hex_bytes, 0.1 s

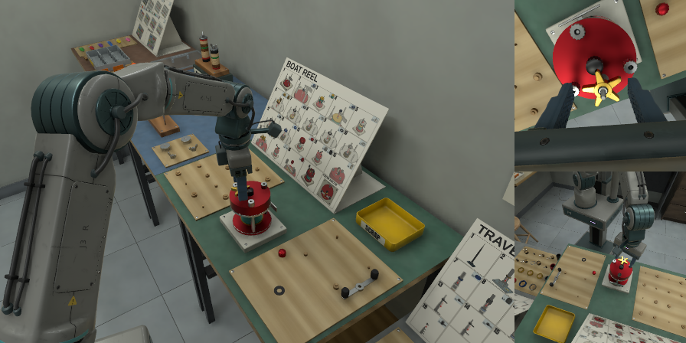R -72 590 718, 0 100 -1, 21 -1 -98, 61. Camera 731, -3 61 79, 100 5 0

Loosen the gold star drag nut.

8057FF7FF8067FCA7272F
